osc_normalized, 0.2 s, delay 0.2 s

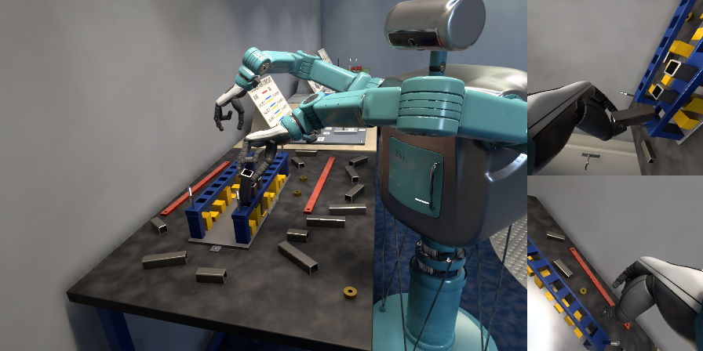R 553 -392 222, 0 0 -100, 90 -43 0, 28, tips 15 17 124, 15 77 125, 6 43 74. L 608 -47 186, 53 23 -82, -74 60 -31, 8, tips 15 -34 124, 15 -67 125, 6 -45 63. Base. Camera 818 674 502, -30 -87 -39, -93 36 -8

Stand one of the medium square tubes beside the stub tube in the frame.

[0.000, 0.000, 0.000, 0.000, 0.000, 0.000, 0.41, 0.000, 0.000, 0.000, 0.000, 0.000, 0.000, 0.000, 0.000, 0.000, -0.002, -0.001, -0.023, -0.072, 0.046, 0.014, 1.00, 0.000, 0.000, 0.000, 0.000, 0.000, 0.000, 0.000, 0.000, 0.000, 0.000, 0.000, 0.000]
